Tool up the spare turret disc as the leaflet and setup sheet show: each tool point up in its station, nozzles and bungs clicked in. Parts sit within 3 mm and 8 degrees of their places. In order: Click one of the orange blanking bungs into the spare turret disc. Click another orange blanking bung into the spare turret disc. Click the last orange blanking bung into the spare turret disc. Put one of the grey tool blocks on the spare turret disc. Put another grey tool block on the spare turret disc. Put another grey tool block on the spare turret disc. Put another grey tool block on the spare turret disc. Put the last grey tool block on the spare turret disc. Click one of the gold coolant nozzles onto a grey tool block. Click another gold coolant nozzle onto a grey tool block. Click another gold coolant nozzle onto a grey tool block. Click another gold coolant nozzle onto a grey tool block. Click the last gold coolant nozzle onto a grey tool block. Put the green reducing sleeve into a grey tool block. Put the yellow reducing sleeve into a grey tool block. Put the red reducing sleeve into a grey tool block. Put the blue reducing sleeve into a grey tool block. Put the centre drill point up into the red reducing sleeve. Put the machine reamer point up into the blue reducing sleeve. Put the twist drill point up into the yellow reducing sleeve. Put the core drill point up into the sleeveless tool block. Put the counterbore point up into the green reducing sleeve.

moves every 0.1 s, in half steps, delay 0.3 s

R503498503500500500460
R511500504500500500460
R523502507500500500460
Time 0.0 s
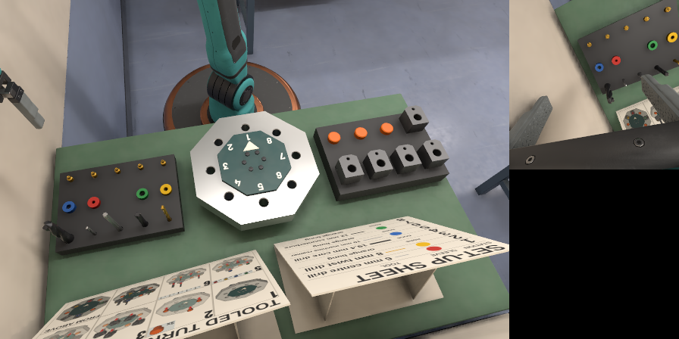C562 R397622334500600500600500504110

R550508511500500500466
R581518517500502500500
R608528523500506500500
R627536526498510501500
R635538530500512500500
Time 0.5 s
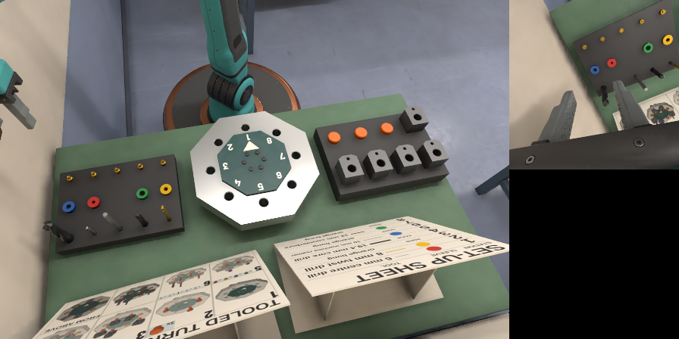C562 R405624336500600500600500504046

R637540533499512498500
R637540533499514498500
R639542532499516498500
R640544533499516498500
R643546537499514498500
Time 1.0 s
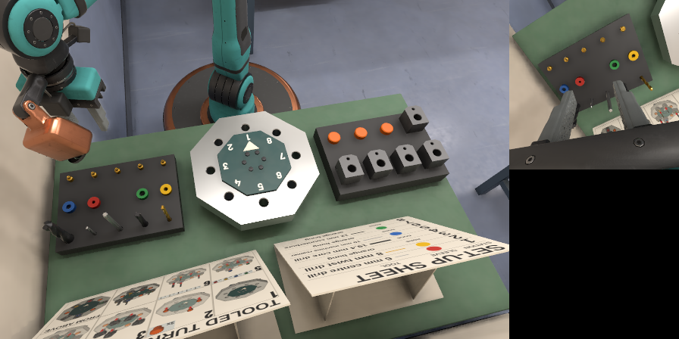C562 R435633343499600500600501495046

R645542537499514498500
R646540534499514498500
R643540531499516498500
R642540529500516497500
R641540528500516497500
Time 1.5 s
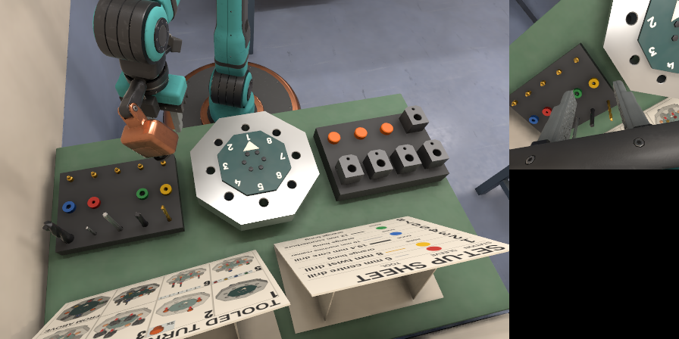C562 R467644351499600500599501483046

R639540526500514497500
R635542527500514497500
R633542531500516497500
R633542531499516498500
R636542532499516498500
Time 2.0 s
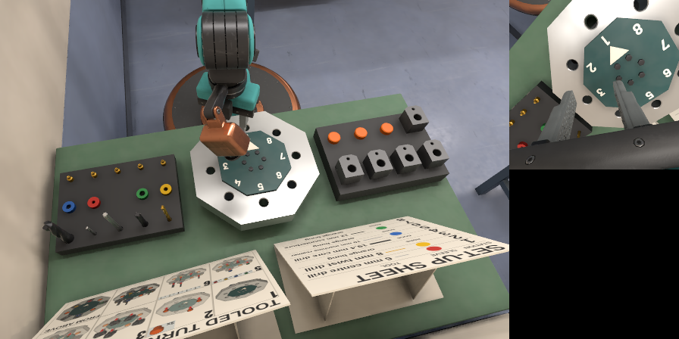C562 R499654357499600500596501471046

R639540529500514497500
R641536528500514497500
R641536528500514497500
R640538531500512497500
R628542528500508497500
